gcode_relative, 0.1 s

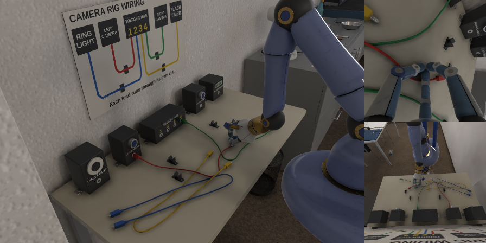R 482 -92 796, 67 -24 -70, 3 -93 35, 5, tips 0 -10 146, 9 6 147, -9 6 147. Base. Camera 72 730 1456, 53 -66 -54, -80 -60 -5

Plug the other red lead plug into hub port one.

G91 G1 X-2.9 Y1.3 Z0.0 A0.0 B0.0 C0.0 S9.5
